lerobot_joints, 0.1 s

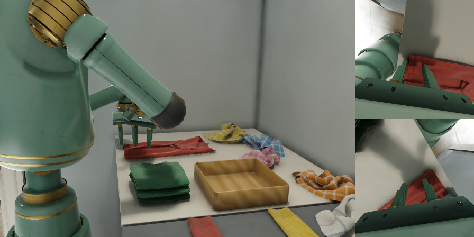R joints 51 11 -81 103 83 -110 71, 329 43 868, 2 14 -99, -76 65 7, 40. L joints 3 13 -16 118 75 -145 -22, 327 193 833, -1 -7 -100, 97 -23 0, 40. Torso joints 385. Base. Camera -53 -976 1222, 44 86 -24, 89 -45 1
{"right_j1.pos": 51.3, "right_j2.pos": 10.7, "right_j3.pos": -80.8, "right_j4.pos": 102.8, "right_j5.pos": 82.6, "right_j6.pos": -109.5, "right_j7.pos": 71.3, "right_grip.pos": 36, "left_j1.pos": 3.2, "left_j2.pos": 13.0, "left_j3.pos": -16.0, "left_j4.pos": 118.0, "left_j5.pos": 75.0, "left_j6.pos": -144.9, "left_j7.pos": -22.4, "left_grip.pos": 36, "t1.pos": 384.8, "forward.pos": 0.0, "left.pos": 0.0, "turn_left.pos": 0.0}

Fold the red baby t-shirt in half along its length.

{"right_j1.pos": 50.3, "right_j2.pos": 9.6, "right_j3.pos": -81.6, "right_j4.pos": 102.0, "right_j5.pos": 79.9, "right_j6.pos": -107.5, "right_j7.pos": 65.3, "right_grip.pos": 36, "left_j1.pos": 3.3, "left_j2.pos": 12.9, "left_j3.pos": -16.1, "left_j4.pos": 117.8, "left_j5.pos": 74.8, "left_j6.pos": -144.7, "left_j7.pos": -22.5, "left_grip.pos": 36, "t1.pos": 384.8, "forward.pos": 0.0, "left.pos": 0.0, "turn_left.pos": 0.0}
